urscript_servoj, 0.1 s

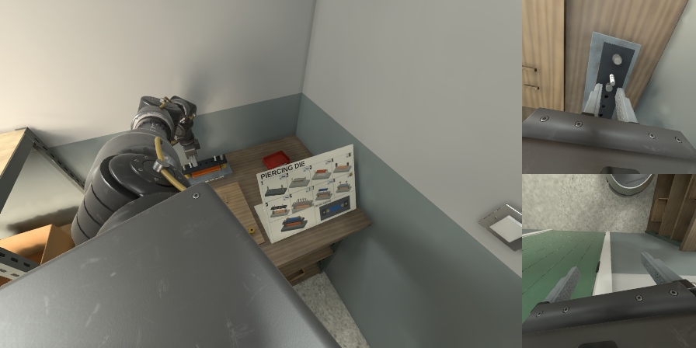R joints 120 43 -113 103 -84 21 147, 513 -341 438, 0 0 -100, 0 100 0, 110. L joints 45 71 -79 29 -60 20 38, 289 812 114, 1 2 -100, 25 97 2, 25. Torso joints 939. Base. Head 52 48. Camera 101 62 803, 42 53 -74, 78 -62 0
servoj([2.0957, 0.7567, -1.9672, 1.8022, -1.4643, 0.3596, 2.5601]) # right
rq_move(0) # right
servoj([0.7850, 1.2396, -1.3788, 0.5120, -1.0422, 0.3432, 0.6621]) # left
rq_move(197) # left
set_torso([0.939])
set_base([0.000, 0.000, 0.0000])
set_head([0.9007, 0.8342])

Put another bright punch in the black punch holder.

servoj([0.6226, 1.3909, -1.1671, 0.8581, -1.0406, 0.2146, 0.8104]) # left
set_base([0.000, 0.000, -0.0003])
